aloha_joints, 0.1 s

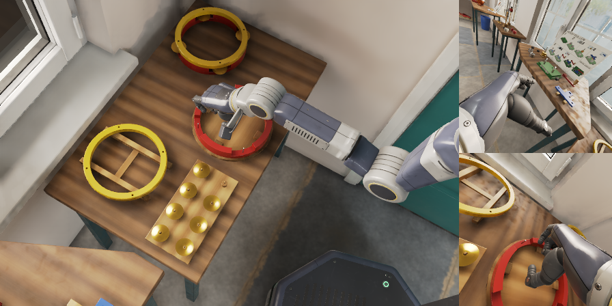R joints 31 17 -16 75 0 -54 7, 542 -362 63, 2 -1 -100, 93 -37 2, 32, tips 15 14 108, 16 79 108, 6 44 74, -10 40 66, -22 39 59. L joints 8 -38 -3 142 -14 -37 81, 385 233 313, 78 -38 -50, -46 -89 -5, 96, tips 15 12 123, 21 -106 124, 4 -106 125, -13 -107 122, -28 -104 102. Torso joints 510. Base. Camera 425 204 1122, 5 -42 -91, -96 -26 7
[0.145, -0.669, -0.048, 2.486, -0.243, -0.642, 1.415, 1.00, 0.015, 0.012, 0.123, 0.021, -0.106, 0.124, 0.004, -0.106, 0.125, -0.013, -0.107, 0.122, -0.028, -0.104, 0.102, 0.540, 0.305, -0.273, 1.313, 0.001, -0.944, 0.123, 0.33, 0.015, 0.014, 0.108, 0.016, 0.079, 0.108, 0.006, 0.044, 0.074, -0.010, 0.040, 0.066, -0.022, 0.039, 0.059, 0.510, 0.000, 0.000, 0.000]

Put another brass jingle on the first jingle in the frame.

[0.145, -0.669, -0.048, 2.486, -0.243, -0.642, 1.415, 1.00, 0.015, 0.012, 0.123, 0.021, -0.106, 0.124, 0.004, -0.106, 0.125, -0.013, -0.107, 0.122, -0.028, -0.104, 0.102, 0.497, 0.256, -0.313, 1.370, 0.046, -0.950, 0.045, 0.33, 0.015, 0.014, 0.108, 0.016, 0.079, 0.108, 0.006, 0.044, 0.074, -0.010, 0.040, 0.066, -0.021, 0.039, 0.059, 0.510, 0.000, 0.000, 0.000]
